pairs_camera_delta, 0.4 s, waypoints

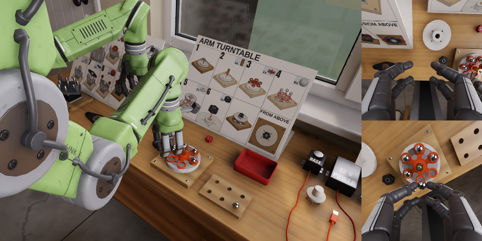R -39 79 747, -4 79 61, 40 58 -72, 16, tips 19 -15 147, 18 17 146, -18 13 146, -18 -12 146. L -135 -78 842, -5 79 62, 80 40 -44, 35, tips 19 26 147, 18 -26 147, -18 -26 147, -18 25 147. Base. Camera 1389, 4 -79 -62

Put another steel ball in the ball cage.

R: position x=-4 y=+21 z=+18 rotation rx=+0.3 ry=-0.1 rz=+0.2 grip=-14 thumb thumb_x=+0 thumb_y=+2 thumb_z=-1 index index_x=+0 index_y=-3 index_z=-1 middle middle_x=+0 middle_y=+0 middle_z=+0 ring ring_x=+0 ring_y=+1 ring_z=+0 | L: position x=+0 y=+0 z=+0 grip=+1 thumb thumb_x=+0 thumb_y=+0 thumb_z=+0 index index_x=+0 index_y=+0 index_z=+0 middle middle_x=+0 middle_y=+0 middle_z=+0 ring ring_x=+0 ring_y=+0 ring_z=+0
